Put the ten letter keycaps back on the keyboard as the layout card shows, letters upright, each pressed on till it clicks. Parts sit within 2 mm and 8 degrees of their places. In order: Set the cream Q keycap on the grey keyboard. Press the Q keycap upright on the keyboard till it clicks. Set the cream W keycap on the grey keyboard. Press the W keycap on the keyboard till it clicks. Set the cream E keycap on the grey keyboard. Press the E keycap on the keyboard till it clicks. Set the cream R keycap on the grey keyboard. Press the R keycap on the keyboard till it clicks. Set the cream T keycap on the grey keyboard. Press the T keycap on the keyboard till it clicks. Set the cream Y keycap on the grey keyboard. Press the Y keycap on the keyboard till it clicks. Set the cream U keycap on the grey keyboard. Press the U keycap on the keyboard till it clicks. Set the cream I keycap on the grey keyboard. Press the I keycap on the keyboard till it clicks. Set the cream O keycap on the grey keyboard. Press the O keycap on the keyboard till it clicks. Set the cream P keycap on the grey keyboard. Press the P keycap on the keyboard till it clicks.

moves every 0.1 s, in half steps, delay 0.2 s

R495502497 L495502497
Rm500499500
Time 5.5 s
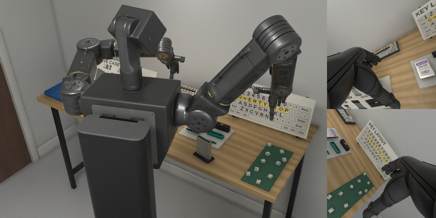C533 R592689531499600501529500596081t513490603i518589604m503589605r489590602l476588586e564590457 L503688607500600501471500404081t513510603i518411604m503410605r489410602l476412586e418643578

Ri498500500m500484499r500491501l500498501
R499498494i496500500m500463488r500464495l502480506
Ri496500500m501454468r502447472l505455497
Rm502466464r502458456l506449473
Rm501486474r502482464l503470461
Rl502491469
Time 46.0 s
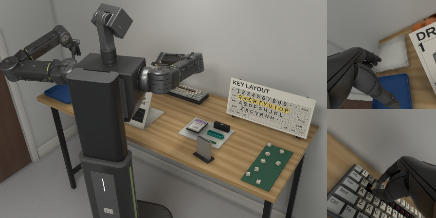C533 R503759727500600499562501578004t513527605i513550606m505537560r492534553l482533548e528693647 L372704706500600500487500401081t513510603i518411604m503410605r489410602l476412586e314684635

hold
hold
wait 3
R503498495
hold
R503498495
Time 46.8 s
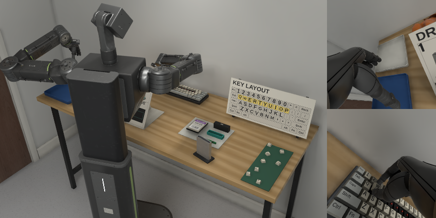C533 R503760729500600500562500578004t513527605i513550606m505537560r492534553l482533548e527694648 L372704706500600500487500401081t513510603i518411604m503410605r489410602l476412586e314684635

hold
hold
hold
R501504496
R501510496
R501510496
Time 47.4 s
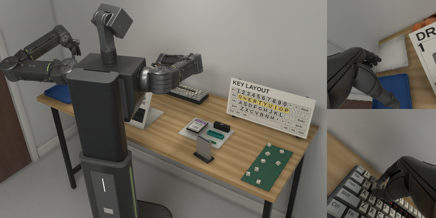C533 R503760728500600500562500579004t513527605i513550606m505537560r492534553l482533548e527694647 L372704706500600500487500401081t513510603i518411604m503410605r489410602l476412586e314684635

R501506498502502501500
R501502498
hold
R501500496500500500500
hold
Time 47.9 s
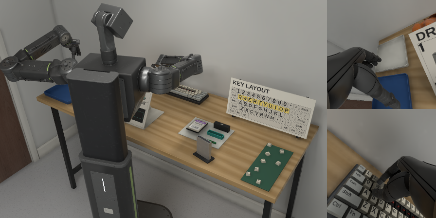C533 R503762728500600500563500578004t513526605i513550606m505537560r492534553l482533548e527695647 L372704706500600500487500401081t513510603i518411604m503410605r489410602l476412586e314684635

Rt500503499i500497499
Rt500501500i500499500
R501500498t500499500i500501500
Rt500499500
R501498498499500502500t500498500i500502500
R497492493495500504500t500497500i499503500
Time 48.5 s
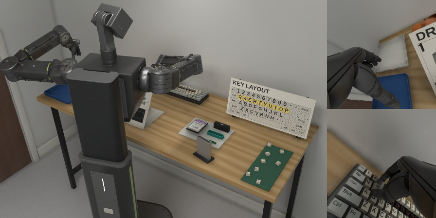C533 R503762728500600500562500578006t513525605i513550606m505537560r492534553l482533548e527695647 L372704706500600500487500401081t513510603i518411604m503410605r489410602l476412586e314684635

R495486489490500508500t500495500i499508500
R489482481484500513500t500494499i499509499m500500501r500500501l500500501
R486484474480500516500t500497499i500506499
R489488476484500513500m500500501r500500501l500500501
Rm500500501r500500501l500500501
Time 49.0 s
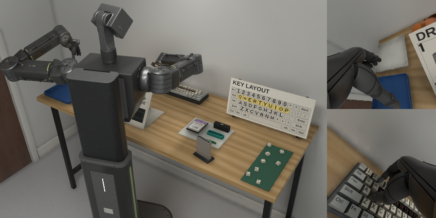C533 R502760726496600495562507578015t513520605i513558605m505537561r492534554l482533549e528694647 L372704706500600500487500401081t513510603i518411604m503410605r489410602l476412586e314684635

Ri500499500
hold
hold
R499506497
R499512497
R499522497e491508503
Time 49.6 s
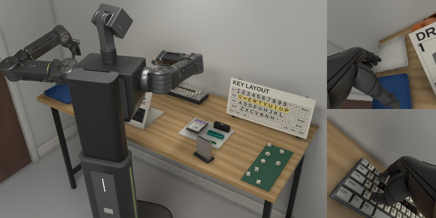C533 R500759724491599489562514577016t513519604i513559605m505537562r492534555l482533550e529693647 L372704706500600500487500401081t513510603i518411604m503410605r489410602l476412586e314684635

R499524497e491506503
R499520497
hold
Ri499501501
hold
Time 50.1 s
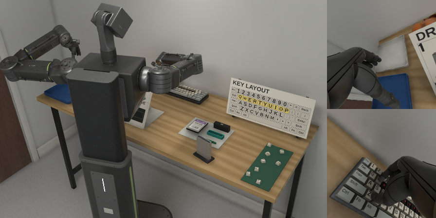C533 R500761724491599490562513577015t513519604i513558605m505537562r492534555l482533550e528694647 L372704705500600500487500401081t513510603i518411604m503410605r489410602l476412586e314683635

hold
Ri500502501
R502510494i500503501
R502500494502500497500
R502488489510500492500i500504501
R508478477515502488500
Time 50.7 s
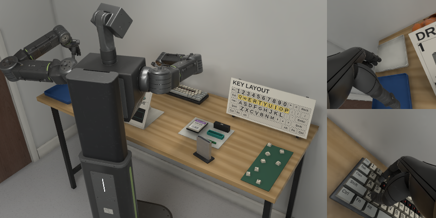C533 R500761724492599490562513577015t513519604i513557605m505537562r492534555l482533550e527694647 L372704705500600500487500401081t513510603i518411604m503410605r489410602l476412586e314683635

R518470462517506485500e536470481
R533468435514510490500i500499500e551446474
R547474411507514493500e559424465
R564482389502518497500e568426451
R575488372498520499500e571428439 Le499492502
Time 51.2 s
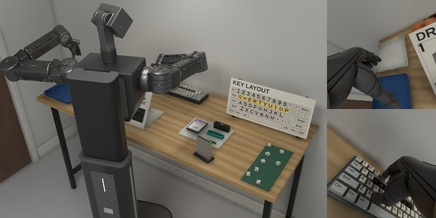C533 R503758719499600500565501576017t513519604i513560606m505537562r492534555l482533550e533690645 L372704706500600500487500401081t513510603i518411604m503410605r489410602l476412586e314684635

R581496362497522501500e575442425
R584502354497524501500e575462415
R586502351497524501500e578478400
R588500347497524501500e577486386
R589498346497524501500
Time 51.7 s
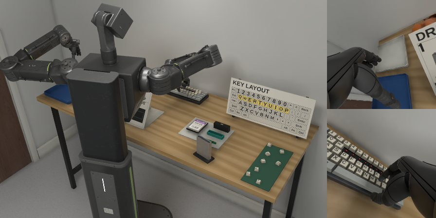C533 R517756695500600501574499567016t513519604i513560606m505537562r492534555l482533550e547678633 L372704706500600500487500401081t513510603i518411604m503410605r489410602l476412586e314683635

R588498345497524501500
R588498347497524501500
R590498351497524501500
R594498356498526499500
R597500360500526500500
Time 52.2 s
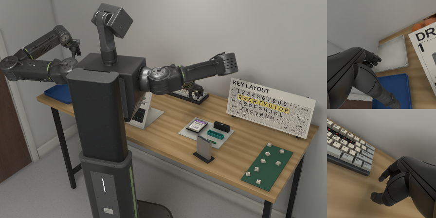C533 R534756666500600500583500555016t513519604i513560606m505537562r492534555l482533550e561677608 L372704706500600500487500401081t513510603i518411604m503410605r489410602l476412586e314683635

R600500362500524500500
R602500363500524500500
R603500364498524499500e460522309 Le499500504
R603500364498524499500e446510323
R608498368498524499500
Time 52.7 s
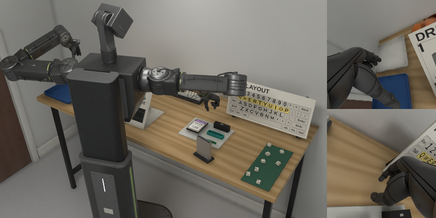C533 R553756640499600501591500541016t513519604i513560606m505537562r492534555l482533550e564682571 L372704705500600500487500401081t513510603i518411604m503410605r489410602l476412586e314683635

R611498372498524499500
R611496374499524497500
R613498376499524497500
R615498377499524497500e438490419
R616500375498524499500e446488433
